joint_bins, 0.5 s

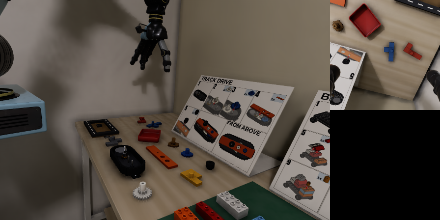R joints 20 15 25 108 -7 58 -82, 638 11 297, 0 0 -100, 0 100 0, 137, tips 0 -83 178, 30 119 162, 0 78 180, -30 119 162. Torso joints 470. Camera 45 -665 316, 69 68 -24, 71 -70 6

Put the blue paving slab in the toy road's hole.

126 131 128 128 127 125 130 215 128 134 127 128 130 127 128 124 126 128 130 127 128
